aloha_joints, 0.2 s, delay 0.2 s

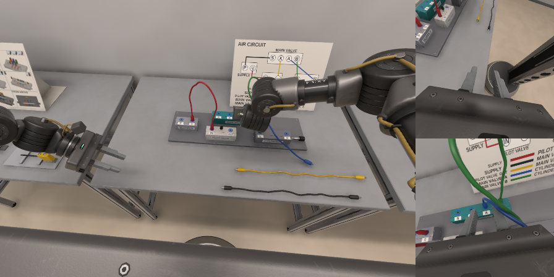R joints 88 14 -113 99 -58 -55 -11, 646 -103 131, 77 0 -64, 0 -100 -1, 34. L joints 90 80 -115 121 -35 27 -137, 364 307 154, 0 -77 -64, -100 -1 0, 34. Torso joints 790. Base. Head 5 54. Camera 123 6 656, 58 5 -81, 8 -100 0
[1.567, 1.396, -2.006, 2.106, -0.619, 0.469, -2.389, 0.31, 1.544, 0.251, -1.971, 1.720, -1.014, -0.952, -0.197, 0.31, 0.790, 0.000, 0.000, 0.000, 0.081, 0.949]

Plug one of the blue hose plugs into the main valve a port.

[1.567, 1.397, -2.006, 2.107, -0.619, 0.468, -2.389, 0.31, 1.724, 0.394, -2.008, 2.056, -1.234, -0.781, -0.087, 0.31, 0.790, 0.000, 0.000, 0.000, 0.080, 0.949]
